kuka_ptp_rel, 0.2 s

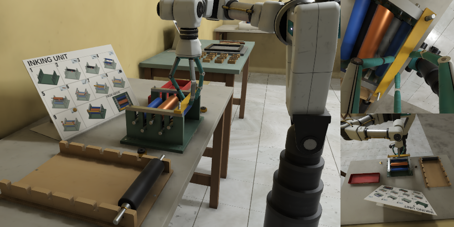R joints 103 46 -92 125 -84 90 83, 372 -105 132, 0 0 -100, -100 7 0, 45, tips 0 -14 197, 31 19 199, -31 19 199. Torso joints 281. Camera 179 836 457, 24 -90 -37, -97 -26 0

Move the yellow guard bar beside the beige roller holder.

GRIP(46.0)
SET_thumb({thumb_x 0.0, thumb_y 8.1, thumb_z -1.1})
SET_index({index_x 9.6, index_y 11.9, index_z 2.2})
SET_middle({middle_x -11.3, middle_y 11.0, middle_z 2.5})
